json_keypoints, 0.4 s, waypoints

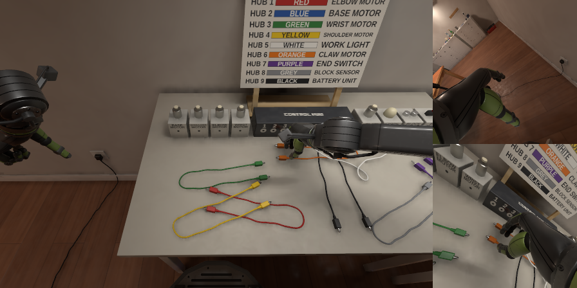R 467 -230 47, 0 3 -100, 100 -2 0, 22, tips 15 28 124, 24 66 125, 7 66 125, -10 40 66, -21 39 59. L 382 426 147, 3 0 -100, -1 -100 0, 96, tips 15 12 123, 23 -106 124, 6 -106 125, -10 -40 66, -21 -39 60. Base. Head 0 52. Camera 97 0 553, 62 0 -79, 0 -100 0
{"right": {"points": [466.9, -233.6, 166.8, 446.1, -229.5, 46.8, 488.3, -230.2, 46.9], "thumb": [14.9, 28.4, 124.5], "index": [23.5, 65.7, 125.3], "middle": [6.6, 65.5, 125.4], "ring": [-9.8, 40.1, 66.1], "little": [-21.3, 39.4, 59.2]}, "left": {"points": [378.5, 426.1, 267.2, 381.7, 368.0, 147.3, 382.9, 484.0, 147.2], "thumb": [15.1, 12.3, 123.0], "index": [23.3, -105.6, 124.3], "middle": [6.0, -106.1, 125.3], "ring": [-9.8, -39.8, 66.1], "little": [-21.5, -39.0, 59.9]}, "base": [0.0, 0.0, 0.000], "head": [0.000, 0.906]}

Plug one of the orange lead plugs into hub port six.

{"right": {"points": [467.6, -208.3, 145.8, 446.8, -202.9, 25.9, 489.0, -203.7, 26.0], "thumb": [15.1, 28.0, 124.8], "index": [23.5, 66.0, 125.4], "middle": [6.5, 65.5, 125.0], "ring": [-9.8, 40.2, 65.9], "little": [-20.8, 39.5, 58.4]}, "left": {"points": [378.5, 426.3, 267.1, 381.7, 368.2, 147.2, 382.9, 484.2, 147.1], "thumb": [15.0, 11.9, 123.1], "index": [23.1, -105.6, 124.3], "ring": [-9.8, -39.9, 65.9], "little": [-21.3, -39.0, 59.8]}, "base": [0.1, 0.0, 0.000]}
